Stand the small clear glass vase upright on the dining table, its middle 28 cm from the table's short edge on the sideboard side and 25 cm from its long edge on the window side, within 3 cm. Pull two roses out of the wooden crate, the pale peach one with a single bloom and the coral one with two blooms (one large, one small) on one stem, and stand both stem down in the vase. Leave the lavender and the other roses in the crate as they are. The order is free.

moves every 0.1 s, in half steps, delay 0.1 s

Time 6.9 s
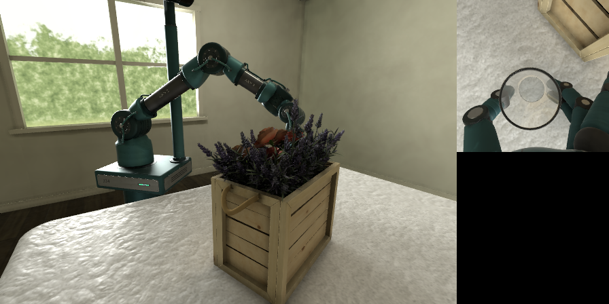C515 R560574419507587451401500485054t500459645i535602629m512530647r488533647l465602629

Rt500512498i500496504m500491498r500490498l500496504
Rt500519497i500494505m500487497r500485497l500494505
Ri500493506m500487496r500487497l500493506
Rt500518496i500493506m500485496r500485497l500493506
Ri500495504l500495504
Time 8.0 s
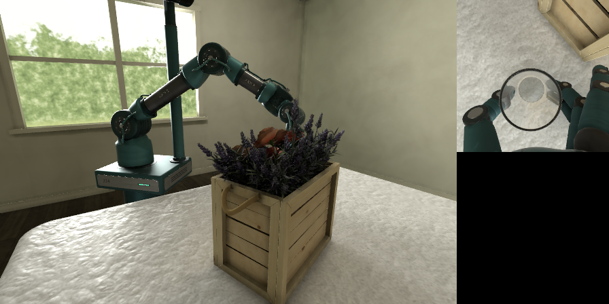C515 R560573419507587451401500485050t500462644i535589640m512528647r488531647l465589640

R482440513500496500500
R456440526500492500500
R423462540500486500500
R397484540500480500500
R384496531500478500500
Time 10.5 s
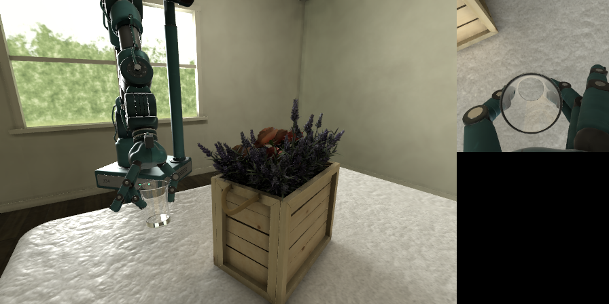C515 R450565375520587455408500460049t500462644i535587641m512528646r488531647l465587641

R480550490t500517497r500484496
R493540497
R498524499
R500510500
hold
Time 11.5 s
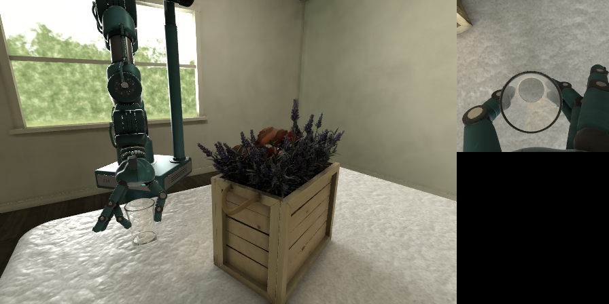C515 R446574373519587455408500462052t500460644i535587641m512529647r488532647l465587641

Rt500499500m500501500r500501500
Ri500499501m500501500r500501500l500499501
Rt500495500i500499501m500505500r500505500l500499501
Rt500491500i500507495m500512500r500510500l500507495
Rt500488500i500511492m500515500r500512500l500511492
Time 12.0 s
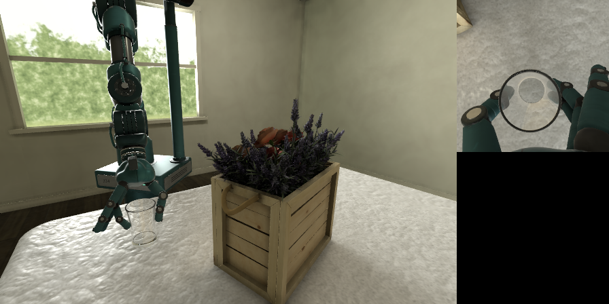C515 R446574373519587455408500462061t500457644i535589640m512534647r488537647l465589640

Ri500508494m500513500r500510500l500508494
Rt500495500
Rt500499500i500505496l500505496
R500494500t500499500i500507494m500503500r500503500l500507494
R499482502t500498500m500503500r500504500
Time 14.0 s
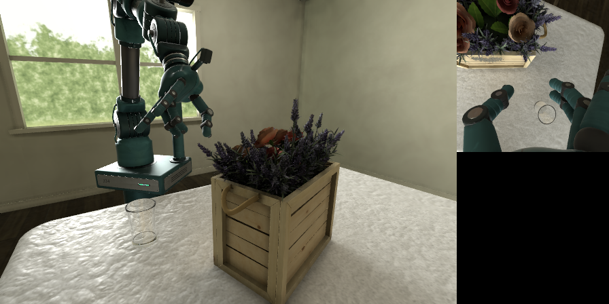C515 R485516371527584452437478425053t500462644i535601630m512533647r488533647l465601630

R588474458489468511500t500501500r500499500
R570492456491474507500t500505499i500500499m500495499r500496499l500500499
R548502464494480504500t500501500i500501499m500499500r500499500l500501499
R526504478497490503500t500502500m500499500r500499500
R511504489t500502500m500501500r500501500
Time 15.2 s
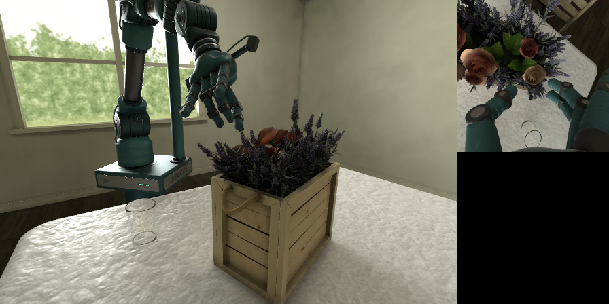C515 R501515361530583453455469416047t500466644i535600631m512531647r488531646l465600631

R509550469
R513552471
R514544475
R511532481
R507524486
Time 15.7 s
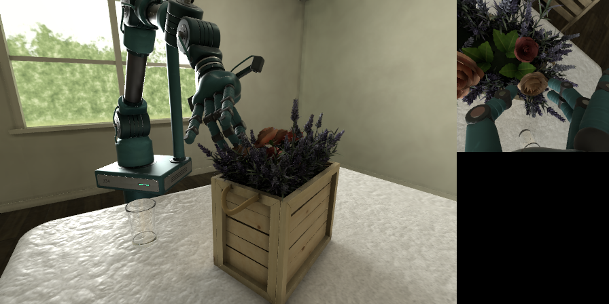C515 R504525355531583453455469416047t500466644i535600631m512531647r488531646l465600631

R505512493498500499500
hold
hold
R500500500t500501500i500502498m500498500r500499500l500502498
Rt500505500m500495500r500495500
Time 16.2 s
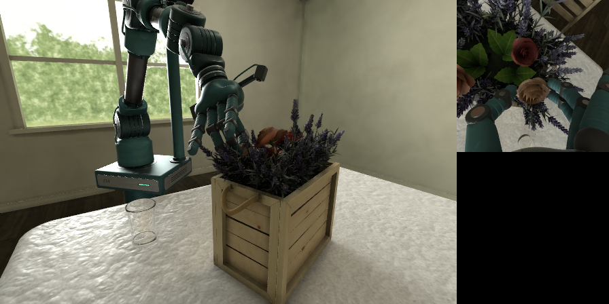C515 R504527354531583453455469416046t500466644i535600631m512530647r488531646l465600631

Rm500495500
Rt500505500i500503497m500495500r500495500l500503497
Rt500505500m500495500r500495500
Rt500505500m500495500r500496500
Rt500505500m500495500r500496500
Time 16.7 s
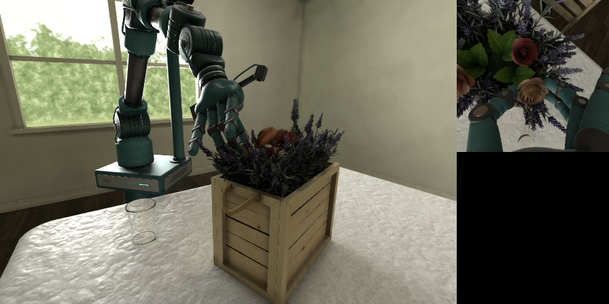C515 R504527354531583453455469416034t500472644i535599632m512524647r488524646l465599632

Rt500501500m500499500r500499500
Rt500506498i500502498m500495498r500496498l500502498
Rt500511497i500499501m500491497r500491498l500499501
Rt500515495i500496503m500488496r500489497l500496503
Ri500494504l500494504
Rt500514496i500494504m500488497r500489497l500494504
Ri500493504r500488497l500493504
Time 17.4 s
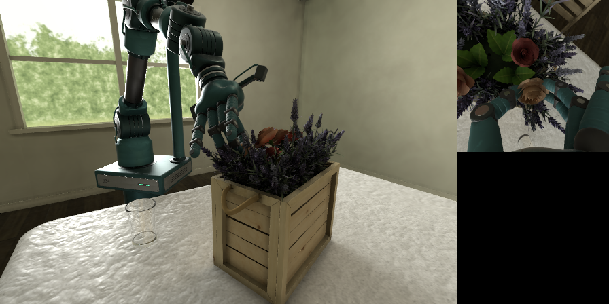C515 R504528354531583453455469416030t500474644i535592637m512522646r488523646l465592637

Ri500493504l500493504
Ri500493504m500488496l500493504
R500492500i500493504l500493504
R500480500i500493504l500493504
R500462500i500493503l500493503
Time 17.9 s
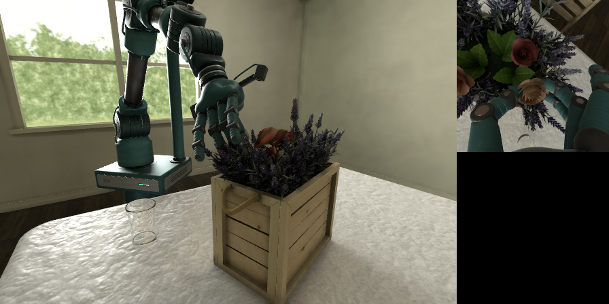C515 R504525354531583453455469416030t500474644i535581644m512521647r488522646l465581644

R500442500
R500426500
R500416500
R500410500
R500396500
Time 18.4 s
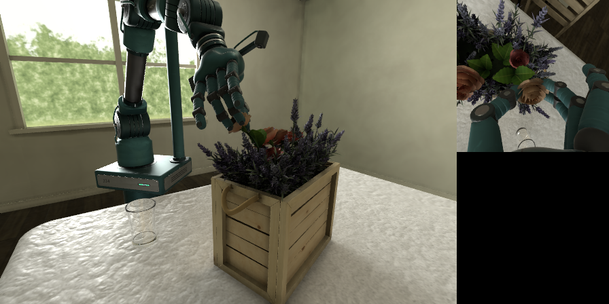C515 R504509354531583453455469416029t500475644i535577645m512521646r488522646l465577645

R500390500
R500392500
R500412500
R500436500
R502466501
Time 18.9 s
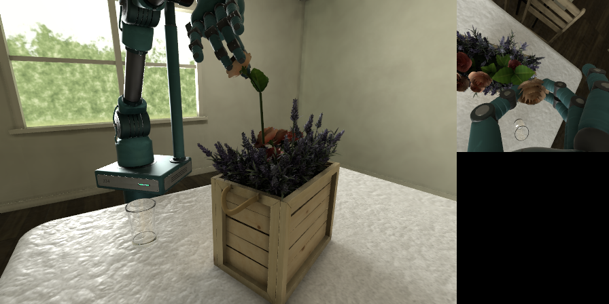C515 R504486354531583453455469416029t500475644i535577645m512521646r488522646l465577645

R502486501
hold
hold
R489502502
R472502507
R444502513501500498500
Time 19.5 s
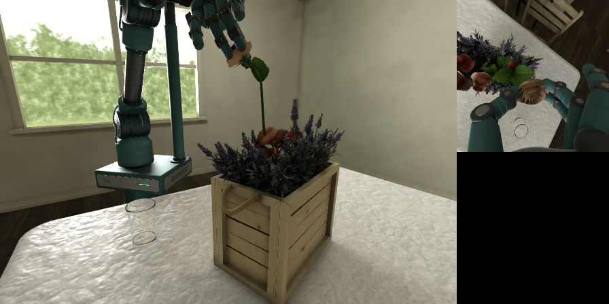C515 R502484354531583453455469416029t500475644i535577645m512521646r488522646l465577645

R421504517501498498500
R400504522503498499500
R391506523503498497500
R386508525503498497500
R386510525503498497500
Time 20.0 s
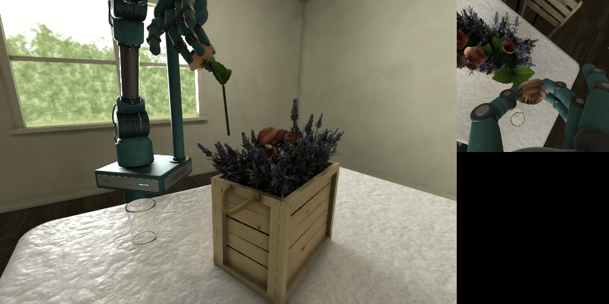C515 R482485359533582454456471415029t500475644i535577645m512521646r488522646l465577645

R389516527
R388526526503498499500
R392538526503496497500
R400550522
R407564521503498497500
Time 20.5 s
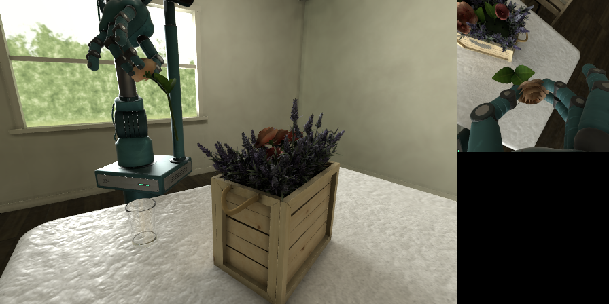C515 R453493365536582456457473414029t500475644i535577645m512521646r488522646l465577645

R416576520503498497500
R425586517503498497500
R435592514503498499500
R446594512503498499500
R458588510503498499500
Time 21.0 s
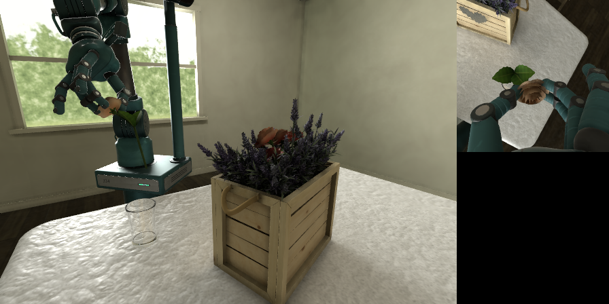C515 R436511369539582459458476413029t500475644i535577645m512521646r488522646l465577645

R472566507
R482542504
R492520504500500500500
hold
hold
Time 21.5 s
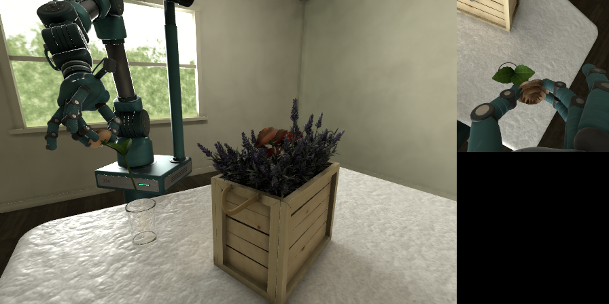C515 R431523370540582460459477412029t500475644i535577645m512521646r488522646l465577645

hold
R499510497501500496500
R496526499502500494500
R491552496504500491500
R489572496505498487500
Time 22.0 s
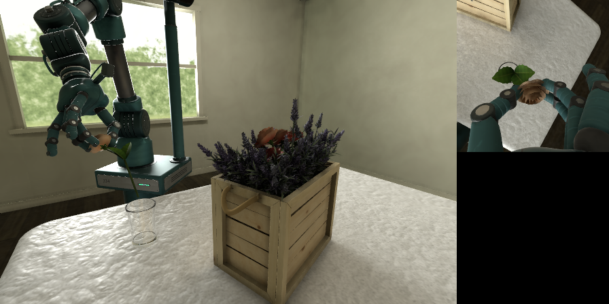C515 R430530370543581461458480412028t500475644i535577645m512521646r488522646l465577645

R487584495508498484500
R489582496506500483500
R492570499506500485500
R496560500504500489500
R498554499502500488500
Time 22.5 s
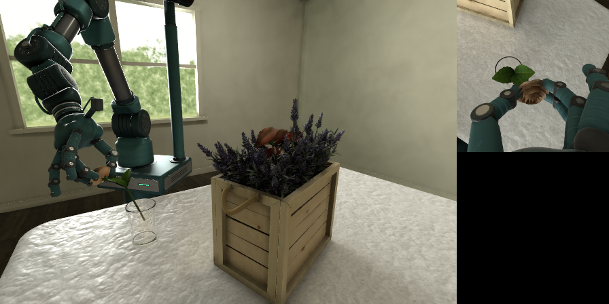C515 R428546369552578465457489411028t500475644i535577645m512521646r488522646l465577645

R500552500502500488500
R500544500502500488500
R500534500503500493500
R498520499
R500508500501500498500
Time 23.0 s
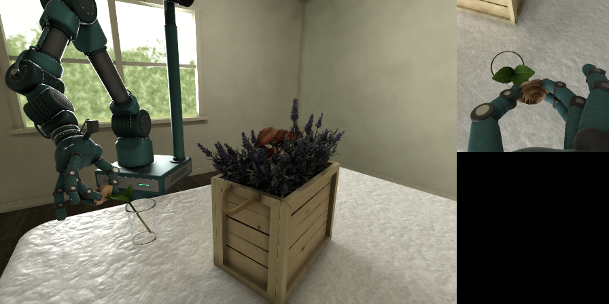C515 R428556369558575467456494410028t500475644i535577645m512521646r488522646l465577645

hold
hold
Rt500510497m500492497r500491497
Rt500503499m500497499r500497499
Rt500499500m500501500r500501500
hold
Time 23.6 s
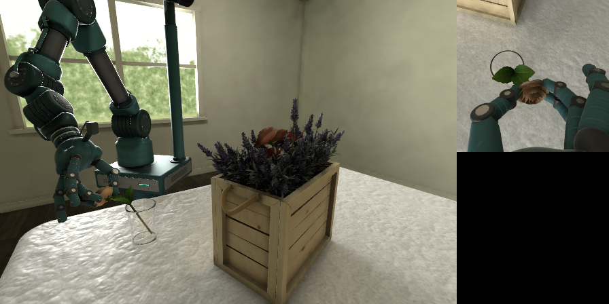C515 R428556369558574467456495410031t500474644i535577645m512522646r488523646l465577645

Rt500499500m500501500r500501500
Rt500499500
Rt500497500i500502499m500503500r500503500l500502499
Rt500492500i500509495m500509500r500508500l500509495
Rt500491500i500513493m500510500r500508500l500514493
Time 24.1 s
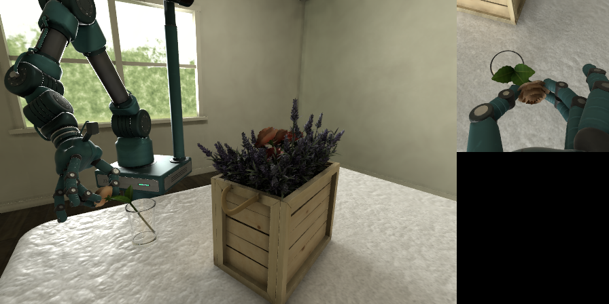C515 R428556369558574467456495410037t500471644i535580644m512525646r488527646l465580644

Rt500494500i500518490m500507500l500518490
Rl500512492
Ri500510493l500510492
R500498500i500506495
R497488503l500505496
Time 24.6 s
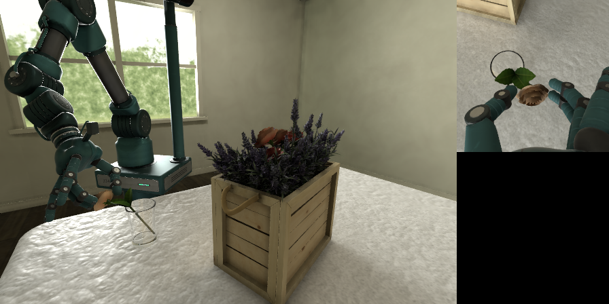C515 R428556369558574467456495410049t500466644i535600632m512532646r488532646l465600631

R492474505l500503498
R485448511
R487428517i500501499
R509410522500494504500
R538408525500490506500
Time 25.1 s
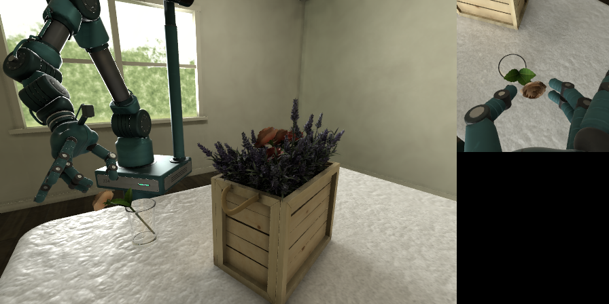C515 R427543372558575467457494410049t500466644i535602630m512532646r488533646l465603629

R564412528501486509500
R577420529501486509500
R584424527501484509500
R586426526501484509500i500502498
R590428523500484511500
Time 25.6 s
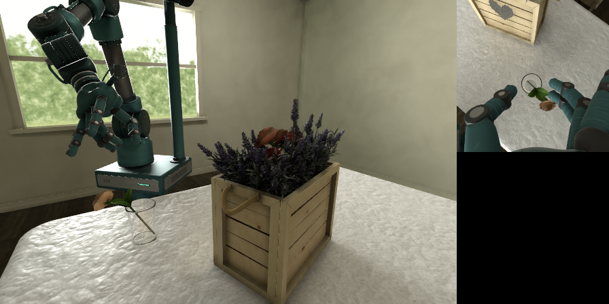C515 R444523379555579474468492405049t500466644i535601630m512532646r488533646l465603629

R593434520498484510500
R598440513499484508500
R602448508501484509500
R607458500501484509500
R613468495500484511500
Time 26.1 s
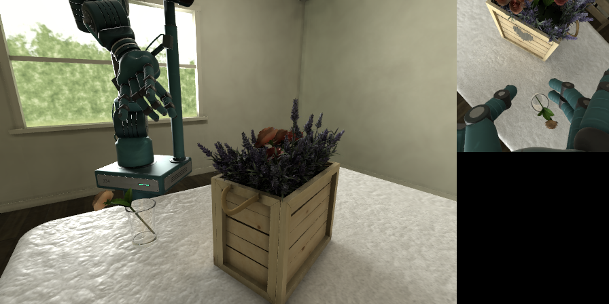C515 R468509383551584482482489402049t500466644i535601631m512532646r488533646l465603629

R614478487501484509500
R615486483501484509500
R614496476499484508500
R612502474499484508500
R607506472499486508500
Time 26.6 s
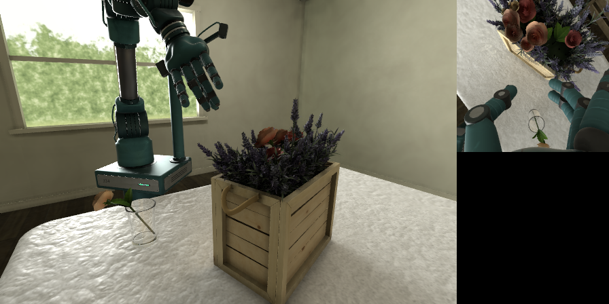C515 R496506379546588488496489401049t500466644i535601631m512532646r488533646l465603629

R595508476500488506500
R568506483500492504500
R545504487499494502500
R522500493
hold
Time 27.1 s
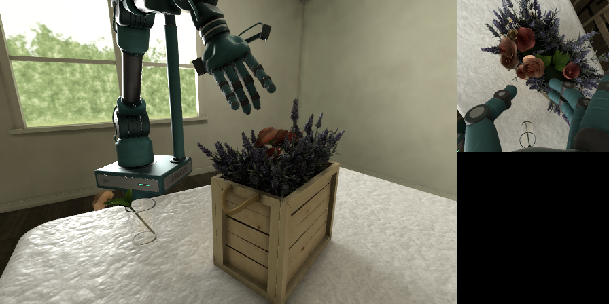C515 R512507375543590491504488401049t500466644i535601631m512532646r488533646l465603629

R500500500500500500500
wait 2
R504510501
R510522502
R519544501
R525556497
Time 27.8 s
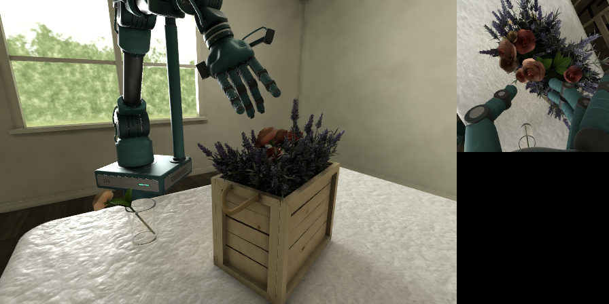C515 R514511375543590491504489401049t500466644i535601631m512532646r488533646l465603629

R527558495
R523548496
R518536498
R511528498
R507516498
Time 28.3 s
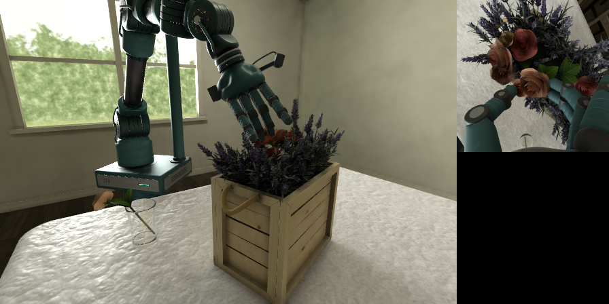C515 R519522374543590491504489401049t500466644i535601631m512532646r488533646l465603629

hold
hold
Rt500501500i500502498m500498500r500499500
Rt500504500m500495500r500495500
hold
Rt500504500i500502498m500495500r500495500
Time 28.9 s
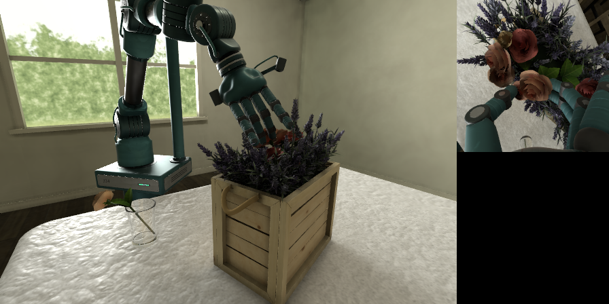C515 R519523374543590491504488401044t500467644i535601631m512529646r488529646l465603629

Rt500504500m500495500r500495500
Rt500504500m500495500r500495500
Rt500504500m500495500r500495500
Rt500502500m500499500r500499500
Rt500508498i500500499m500495498r500495498l500498502
Rt500514497i500497502m500491497r500491497l500495505
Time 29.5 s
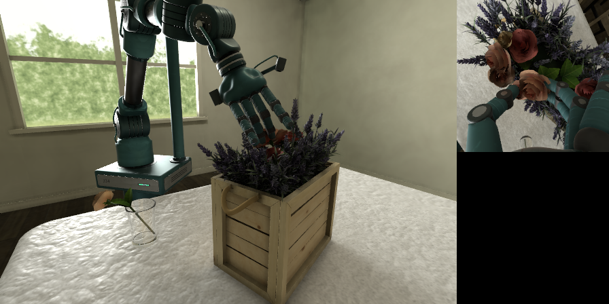C515 R519523374543590491504489401038t500469644i535599632m512524647r488525647l465602630

Rt500516496i500494504m500489497r500489497l500492506
Ri500495504r500489497l500493506
R501492498t500516496i500497502m500489497l500494505
R501480498i500499501l500493505
R500460500i500499501
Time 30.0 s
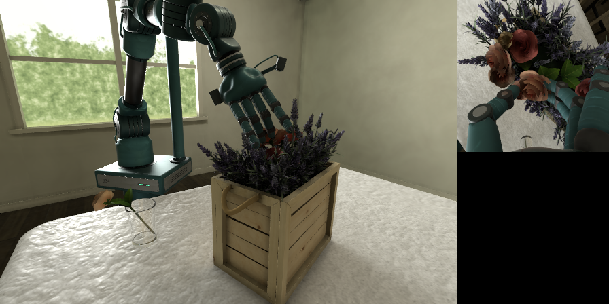C515 R519522374543590492504489401036t500470644i535590639m512523646r488525646l465592638

R500440500i500498501l500497502
R500426500
R498418499
R499408502498502499500
R498394506497508497500
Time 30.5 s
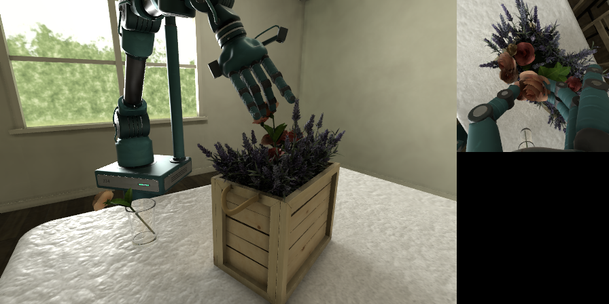C515 R519501375543590490503488401029t500474644i535583643m512520645r488522646l465587642

R496392509496510494500t500513496i500505497m500490497r500489497l500502499
R496394511494512493500t500511497m500492498r500491498
R496414509496512494500t500508498m500494499r500493499
R498436510495510496500
R499466504r500492498
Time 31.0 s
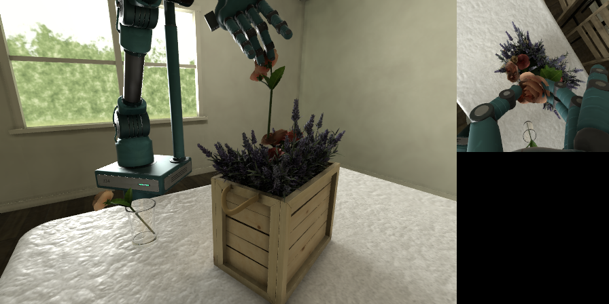C515 R518481376546587483493485401030t500474644i535588641m512520646r488522646l465588640

Rm500493498
hold
R498500499501500498500
hold
hold
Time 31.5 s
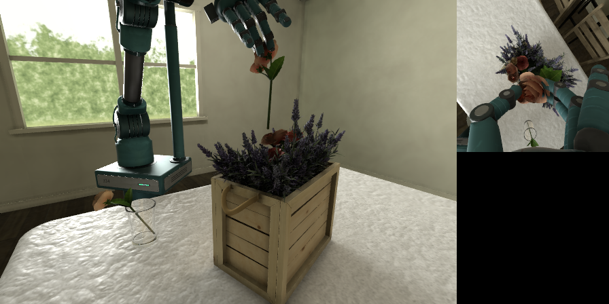C515 R518479377546587483493484402030t500474644i535588641m512520646r488522646l465588640

R488502504500504500500
R472504507501508498500
R444504513500518496500
R418506518500526496500
R397504525500532496500t500509498
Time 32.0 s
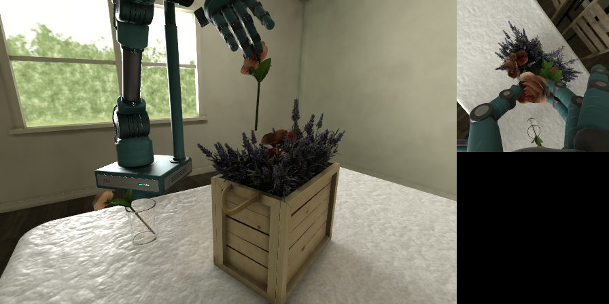C515 R508480379547586478482485403029t500474644i535588641m512520646r488522646l465588640

R386510524500536494500t500511497m500491497r500490497
R384516525500538494500t500512497m500490497r500489497
R388524526500538494500t500513496
R390534525500540494500t500514496m500490497r500489497
R398546521500540494500
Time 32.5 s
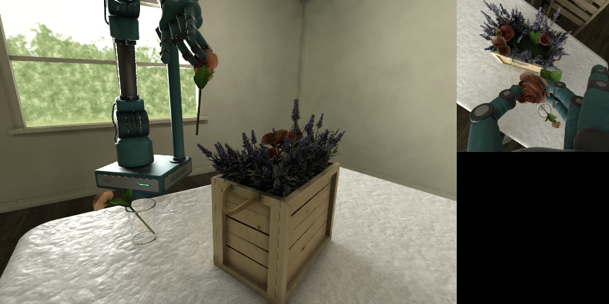C515 R481485384543583464452487413029t500474644i535588641m512520646r488521646l465588640

R409562521502540494500
R418572518502540494500
R427584518500540494500
R437594515500540494500
R451598511500536494500
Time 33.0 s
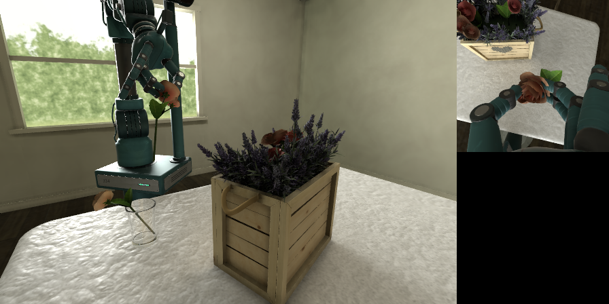C515 R461503388534581452425492434029t500474644i535588641m512520646r488521646l465588640

R462590509500532494500
R474568507501524496500
R483546504501516498500
R490524503t500509498m500493498r500492498
R497508501
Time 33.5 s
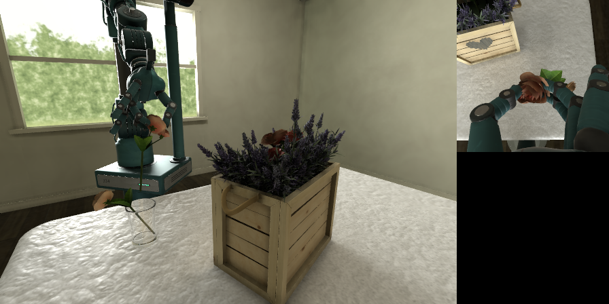C515 R454519389527580447414495449029t500474644i535588641m512520646r488521646l465588640

hold
hold
hold
R501512503499500502500
R502528505496500505500
R505554508490498509500
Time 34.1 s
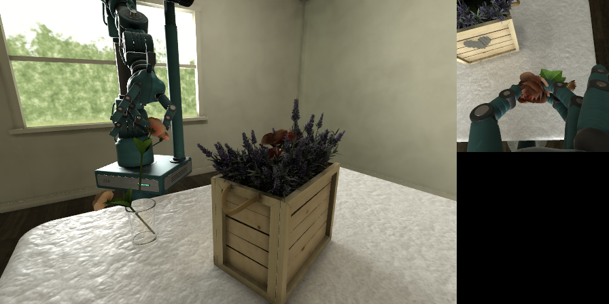C515 R455522390526580445414493449029t500473644i535588641m512520646r488521646l465588640

R508574514488498510500
R507584515487498512500
R508582514487498512500
R505572510488498510500
R504562508488500508500
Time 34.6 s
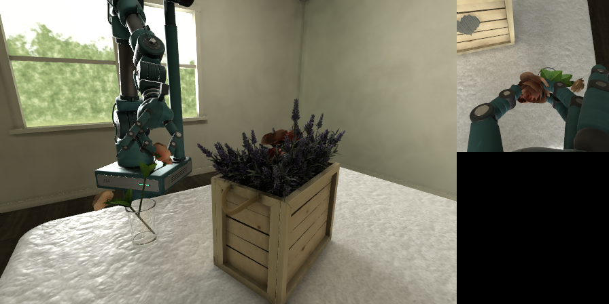C515 R456539392520576438416480449029t500473644i535588641m512520646r488521646l465588640

R502554505490500509500
R503552503491500507500
R501548503492500505500
R501536503492502504500
R500522500
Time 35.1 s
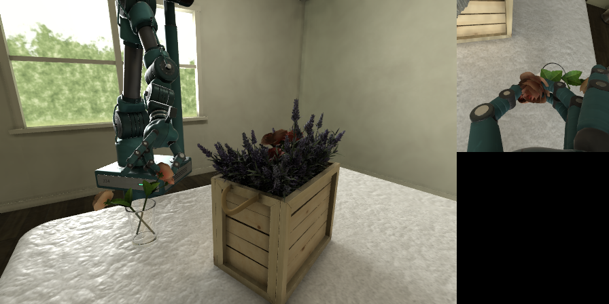C515 R456551393516572432417472451029t500473644i535588641m512520646r488521646l465588640

hold
R500502500499500502500
hold
hold
hold
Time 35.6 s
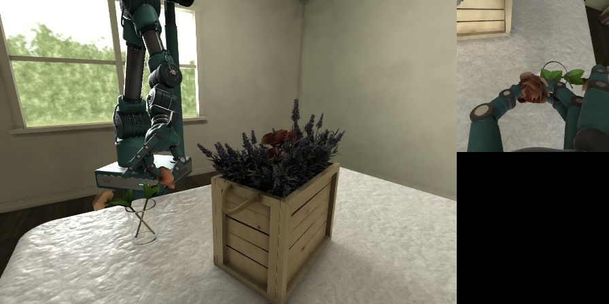C515 R456552393515571432418471451029t500473644i535588641m512520646r488521646l465588640

Rt500505499m500497499r500496499
Rt500499500m500499500r500499500
Rm500501500r500501500
hold
Rt500499500m500501500r500501500
Rm500501500r500501500
Rt500495500i500501499m500506500r500506500l500501499
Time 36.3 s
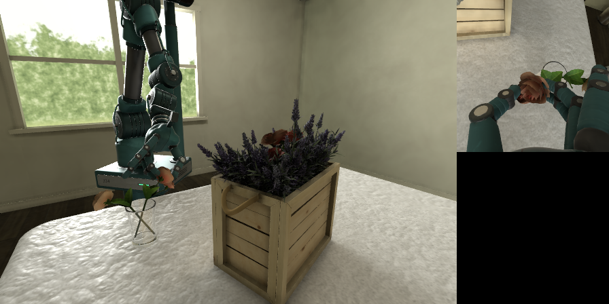C515 R456552393515571432418471451033t500471644i535588641m512522646r488523646l465588640

Rt500490500i500507495m500512500r500511500l500507495
Rt500492500i500509493l500511492
Rt500495500i500508494r500506500l500511492
Rt500498500i500510492l500505495
Ri500510492l500505496
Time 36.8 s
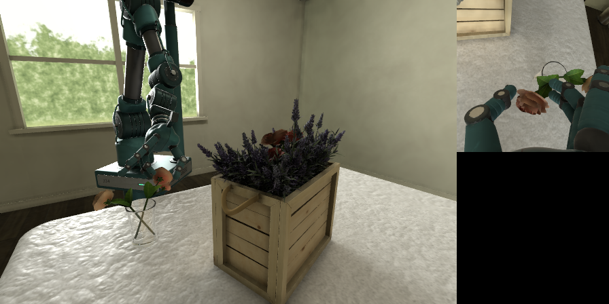C515 R456552393515571432418471451051t500464644i535594636m512533646r488534646l465599633

R499494502t500497500i500508494m500504500r500503500
R497482507t500493500i500504496m500507500r500507500
R496458516t500491500m500509500r500509500l500501499
R495432526
R496408528
